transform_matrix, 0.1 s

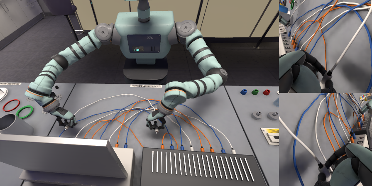R 591 -333 64, 39 -18 -90, 3 98 -18, 4, tips 15 27 91, 15 49 91, 6 38 52. L 580 79 64, 39 19 -90, -1 98 20, 3, tips 15 -27 91, 15 -49 91, 5 -38 53. Base. Camera 857 60 634, -65 -10 -75, -8 99 -6
right matrix: -0.919 0.030 0.393 0.591 -0.044 0.983 -0.179 -0.333 -0.391 -0.182 -0.902 0.064; gripper: 0.004; thumb: 0.015 0.027 0.091; index: 0.015 0.049 0.091; middle: 0.006 0.038 0.052
left matrix: -0.919 -0.010 0.394 0.580 0.071 0.979 0.191 0.079 -0.388 0.204 -0.899 0.064; gripper: 0.003; thumb: 0.015 -0.027 0.091; index: 0.015 -0.049 0.091; middle: 0.005 -0.038 0.053
base: 0.000 0.000 0.000

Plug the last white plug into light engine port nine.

right matrix: -0.920 0.029 0.390 0.596 -0.044 0.983 -0.178 -0.333 -0.389 -0.182 -0.903 0.059; gripper: 0.000; thumb: 0.016 0.032 0.089; index: 0.016 0.045 0.089; middle: 0.006 0.038 0.053
left matrix: -0.920 -0.010 0.392 0.585 0.071 0.979 0.191 0.077 -0.385 0.204 -0.900 0.060; gripper: 0.000; thumb: 0.015 -0.032 0.089; index: 0.016 -0.045 0.089; middle: 0.005 -0.037 0.053
